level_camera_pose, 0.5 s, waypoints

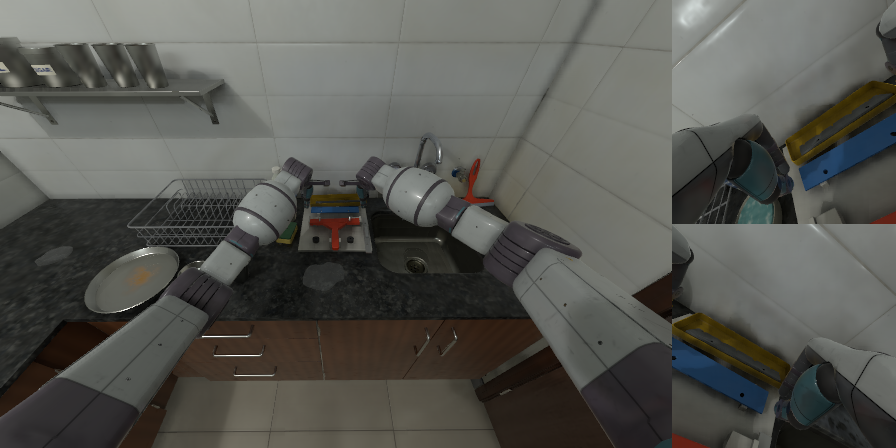R 117 574 777, 6 99 8, 6 -8 99, 0, tips 21 44 153, 24 72 155, 8 55 93. L -125 576 778, -5 100 8, 7 8 -99, 0, tips 22 -45 153, 24 -71 155, 8 -54 93. Base. Head 0 42. Camera 645, 0 67 74, 100 0 0
R529644444506599508506492599000t500500500i500500500m500500500 L469644444495600508507508401000t500500500i500500500m500500500 B500500500 E500500

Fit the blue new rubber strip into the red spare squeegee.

R529644444506600507506493600000t500501500i500497500m500499500 L469644444495600507507507400000t500499500
